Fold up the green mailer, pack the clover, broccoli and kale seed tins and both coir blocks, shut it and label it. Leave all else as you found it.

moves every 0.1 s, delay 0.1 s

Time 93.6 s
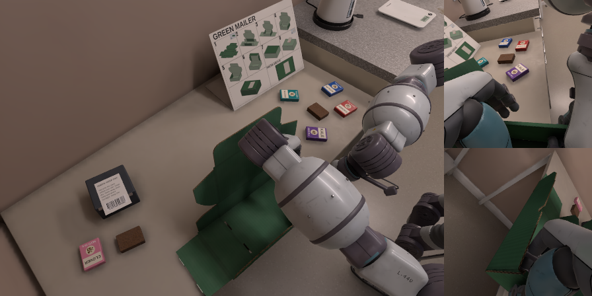C553 R569695352494589545418521447004t520545652i527569654m506570654e666636430 L552677360519597483460492409098t522501653i530382654m506383654e603643269

R500502500t503520493i501487495m500493497 L501512501m499500500
R500503500t502518494i500489496m501494497 L501514501
R500503500t502516495m501495498 L500513501
R500503500t501515495i500490497 L500511501
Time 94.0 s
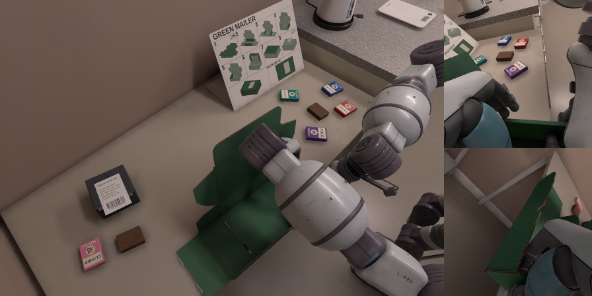C553 R569696352494589545418521447005t521544653i530569654m506570654e666637429 L553682360519597484460493409098t522501653i530382654m506383654e604645269

R500504500t501514495i500491497 L500511501
R500504500i500492497m500496498 L499510500
Rt501514496 L499508500
R500504501t501514496 L499505500m499501501
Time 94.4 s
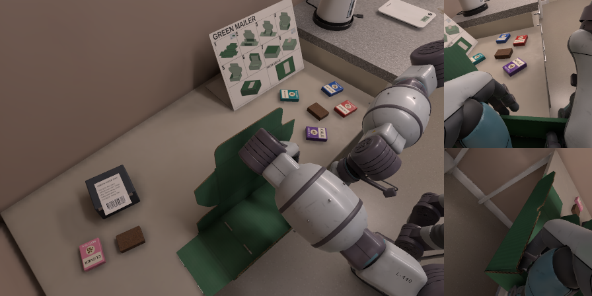C553 R569696352493589545418521447005t521543653i530569654m506569654e666637429 L553686360519597484459493409098t522501653i530382654m506382654e605646269

Ri499493498m500497499
Rt502513496
Lm498501500
hold
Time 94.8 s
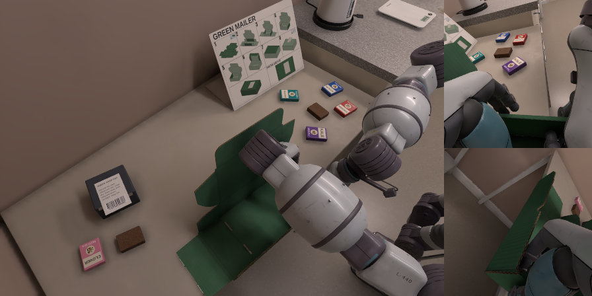C553 R569696352493589545418521447005t521543653i529569654m505569654e666637429 L553687360519597484459493409098t522501653i530382654m506383655e605646269

L498499500
R500502501 L498492500
R500500500 L498482500m499501499
L499476501500499500500
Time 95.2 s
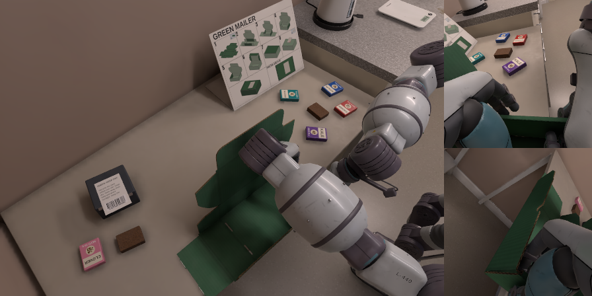C553 R569696352494589545418521447006t521543653i529569655m505570654e666637429 L553685360519597483459492409098t522501653i530382654m505383655e605646269

L499476501m500501499
L500484500
Lm501499500
L500500500
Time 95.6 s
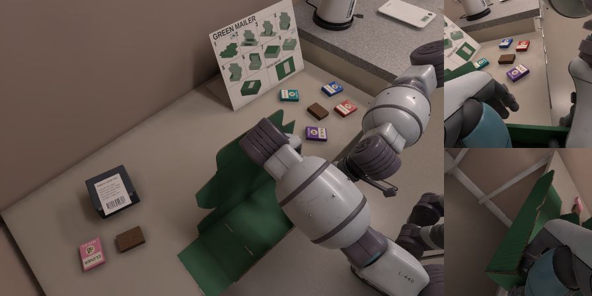C553 R569696352494589545418521447006t521543653i529569655m505570654e666637429 L553677360519597484460492409097t522501653i530382654m505385654e603643268

Lm500498500
hold
hold
hold
hold
hold
Lm500498500
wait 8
Lm500500501
hold
hold
Lm500501499
hold
Lm499500499
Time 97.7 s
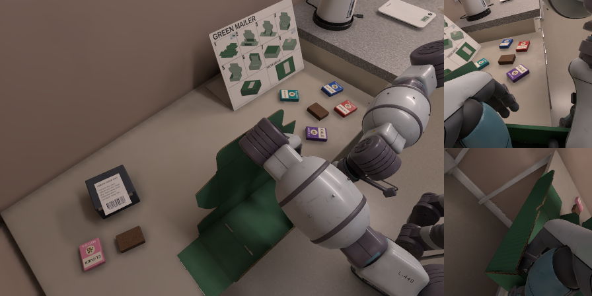C553 R569696352494589545418521447006t521543653i529569655m505570654e666637429 L553677360519597484460493409098t522501653i530382654m506384655e603643268

hold
hold
hold
hold
hold
hold
hold
hold
Lm500499500
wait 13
L500499500500499500500t500495500i500506500m500503500
L500498499500498500500t500491500i500509500m500507500
Lt500489500i500511500m500510500
Lt500489500i500511500m500511500
